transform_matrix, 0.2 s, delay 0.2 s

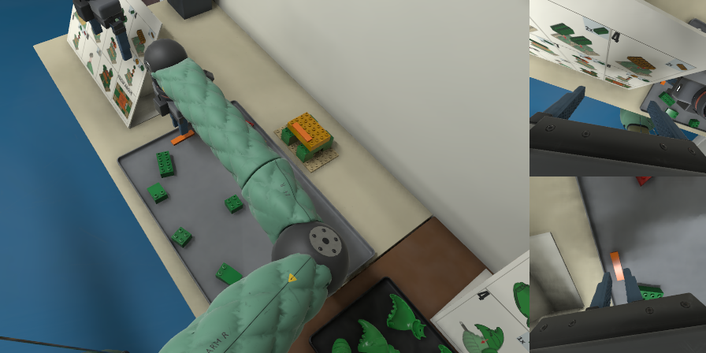R 697 281 835, 0 0 -100, -11 -99 0, 22. L 670 466 996, 0 0 -100, 0 -100 0, 110. Camera 383 -283 1594, 41 35 -84, 71 -70 5
right matrix: 0.994 -0.108 0.002 0.697 -0.108 -0.994 -0.002 0.281 0.002 0.001 -1.000 0.835; gripper: 0.022
left matrix: 1.000 0.000 -0.002 0.670 0.000 -1.000 -0.002 0.466 -0.002 0.002 -1.000 0.996; gripper: 0.110

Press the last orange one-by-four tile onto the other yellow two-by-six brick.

right matrix: 0.994 -0.108 0.001 0.697 -0.108 -0.994 0.000 0.282 0.001 0.000 -1.000 0.828
left matrix: 1.000 0.000 -0.003 0.671 0.000 -1.000 -0.002 0.466 -0.003 0.002 -1.000 0.996
